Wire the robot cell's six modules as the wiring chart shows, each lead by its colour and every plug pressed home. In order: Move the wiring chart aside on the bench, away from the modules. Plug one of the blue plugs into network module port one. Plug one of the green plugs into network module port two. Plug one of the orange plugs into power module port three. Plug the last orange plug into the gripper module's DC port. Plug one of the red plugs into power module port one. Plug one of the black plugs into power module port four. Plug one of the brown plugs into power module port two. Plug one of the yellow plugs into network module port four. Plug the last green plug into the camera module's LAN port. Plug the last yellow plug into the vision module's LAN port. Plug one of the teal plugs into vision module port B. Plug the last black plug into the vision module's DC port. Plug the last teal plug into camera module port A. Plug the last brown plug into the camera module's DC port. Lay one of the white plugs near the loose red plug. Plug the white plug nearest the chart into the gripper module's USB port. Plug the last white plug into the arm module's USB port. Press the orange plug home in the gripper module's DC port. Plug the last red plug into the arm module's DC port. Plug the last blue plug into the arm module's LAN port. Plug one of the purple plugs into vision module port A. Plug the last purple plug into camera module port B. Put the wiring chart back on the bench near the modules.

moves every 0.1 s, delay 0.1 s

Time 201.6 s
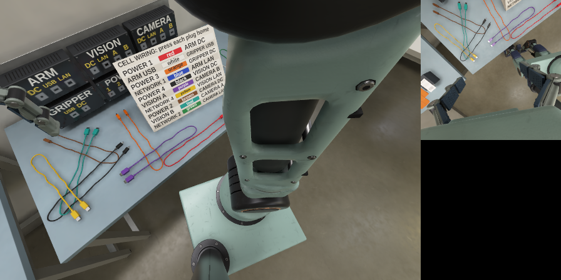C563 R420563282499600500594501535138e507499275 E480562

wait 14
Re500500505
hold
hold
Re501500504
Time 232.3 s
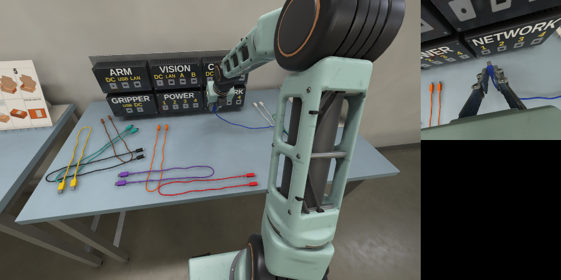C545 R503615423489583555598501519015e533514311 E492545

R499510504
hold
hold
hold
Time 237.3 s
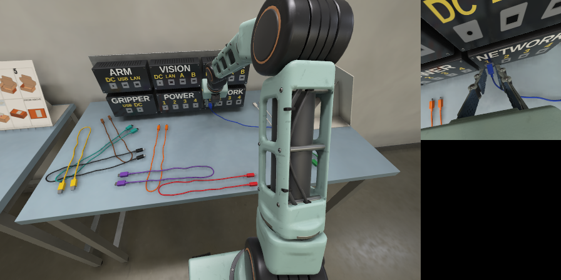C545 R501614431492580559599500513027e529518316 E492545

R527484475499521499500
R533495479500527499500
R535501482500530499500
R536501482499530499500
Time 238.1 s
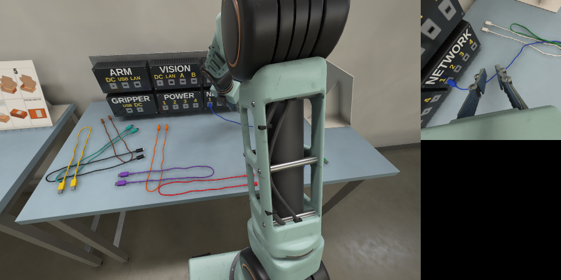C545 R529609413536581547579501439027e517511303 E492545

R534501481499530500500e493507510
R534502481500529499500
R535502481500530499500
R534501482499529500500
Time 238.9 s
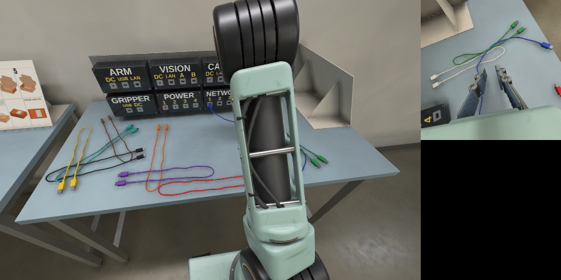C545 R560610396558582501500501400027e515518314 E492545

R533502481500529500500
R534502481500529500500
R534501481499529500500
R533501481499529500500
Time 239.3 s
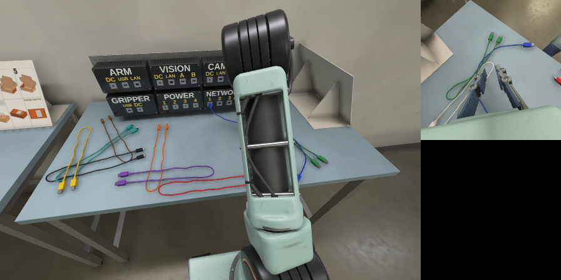C545 R575610388552582475457500410027e518524324 E492545

R533502481500529500500
R533502482501529500500
R533501482500529500500
R532501482500528500500
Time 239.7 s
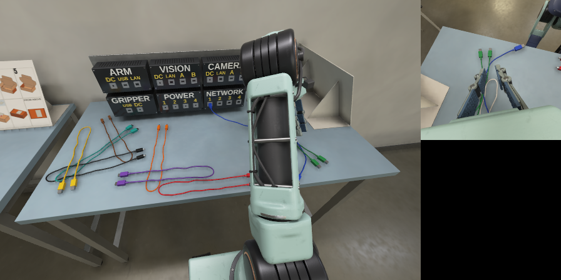C545 R590611380536582455422500438027e528532333 E492545

R525501486500522500500
R518501490500516500500
R509501495500508499500
R503500498
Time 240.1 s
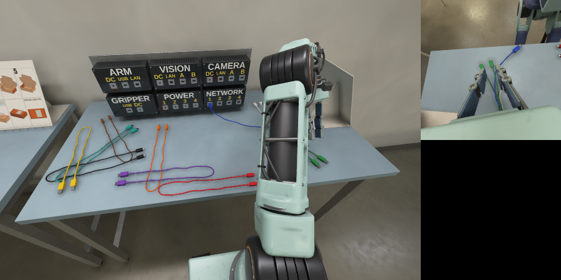C545 R600611374520582446406500465027e540539338 E492545

hold
hold
hold
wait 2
R503513491500498500500
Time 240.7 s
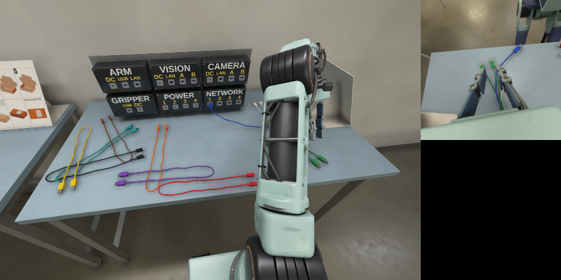C545 R600611374521582446406500465027e540540338 E492545

R505527483500495500503
R507534478500494500500
R507535478500494500500e497491494
R505531484500495500500
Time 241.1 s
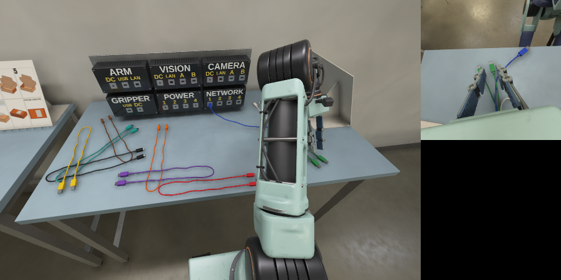C545 R603623367524582448409500458030e538537337 E492545

R502525492
R500519498
R500516499
R500509499
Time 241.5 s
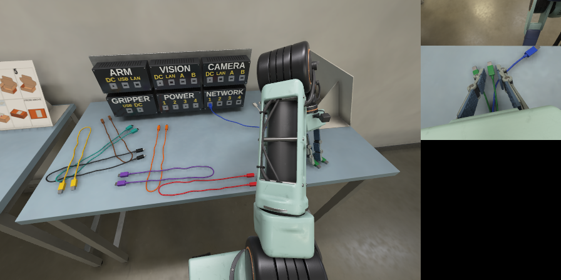C545 R604634364526582448411500455030e538538337 E492545

hold
hold
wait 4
R501504500
R501503500500500501490
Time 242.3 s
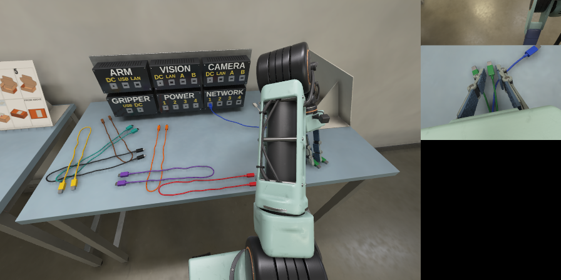C545 R604634364526582449411501455030e538538338 E492545

R500503500500499501490
R500503500500500500490
R498502499500500501478
R498502499500500501500
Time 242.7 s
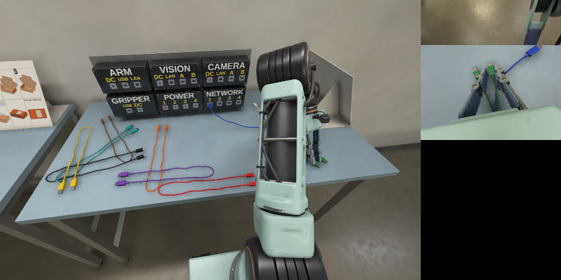C545 R604634364526582449411501455018e538538338 E492545

R499502500
hold
hold
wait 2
R498487502
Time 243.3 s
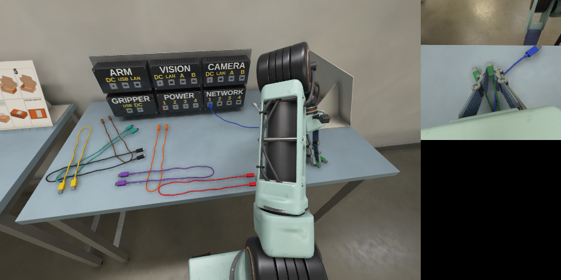C545 R604634364526582449411500455015e538538338 E492545

R496471505500499501500
R490456511500492500500
R481453516500484500500
R474457520499477499500
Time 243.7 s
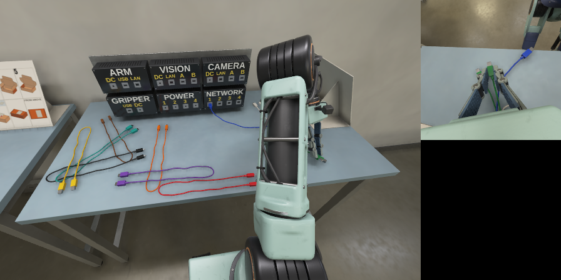C545 R601623366528582450413500450015e536533334 E492545

R472465521499473499500
R471470522499472500500
R470471521499472500500
R470478522499472499500
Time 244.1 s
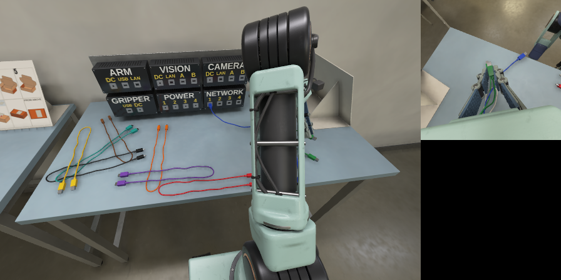C545 R589606375546582465439500421015e525523323 E492545

R469486522500471499500
R470496522500471500500
R470503522500472500500
R469507523500471500500
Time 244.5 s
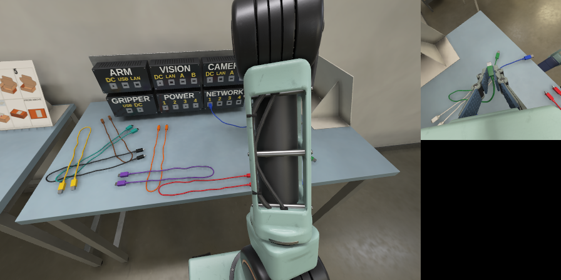C545 R576600384558581488479500402015e520515312 E492545

R469507522500471500500
R469507521500471500500
R469508522500472500500
R469508522500472500500
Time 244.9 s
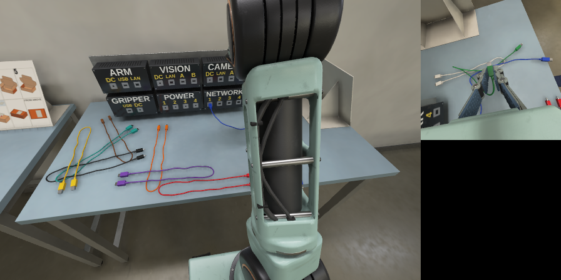C545 R562603394558580514523500403015e518512305 E492545

R469507522501471500500
R469507521501471501500
R468507521500471501500
R469507522500471500500
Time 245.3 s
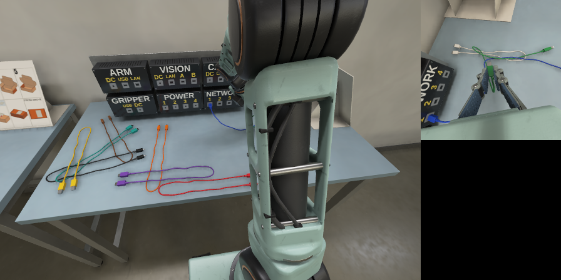C545 R548606404548579538562500422015e518510300 E492545

R469508522501471500500
R469508521501472501500
R468508521501471501500
R469507521501471501500
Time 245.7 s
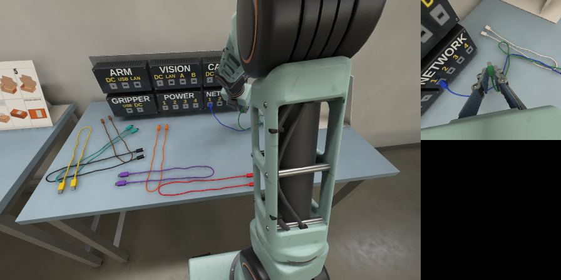C545 R533609413527579555590499456015e521509300 E492545

R469508521500471501500
R469509521500472501500
R471510521501473501500
R480514518501482501500
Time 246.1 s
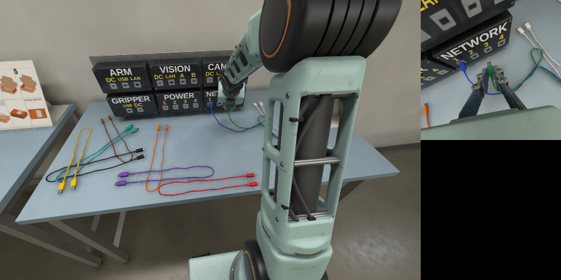C545 R519613422502579561600499498015e529511306 E492545

R491519514501492502500
R496514507
R500505502
hold
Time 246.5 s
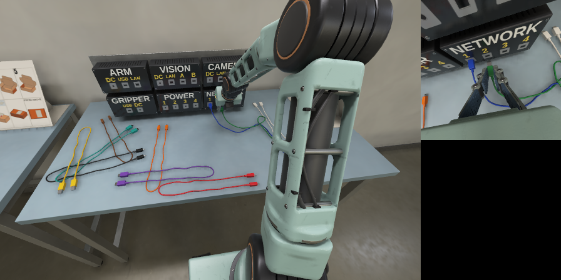C545 R513619428490578562599500516015e536516313 E492545

hold
hold
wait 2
R499499507499500500500
R499498513
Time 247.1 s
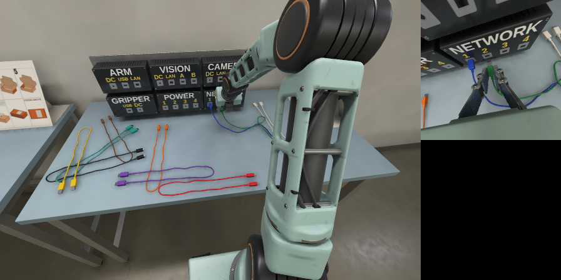C545 R513619428490578562599500515015e536516314 E492545

R499499513
R499500510
R498500509
R499500508
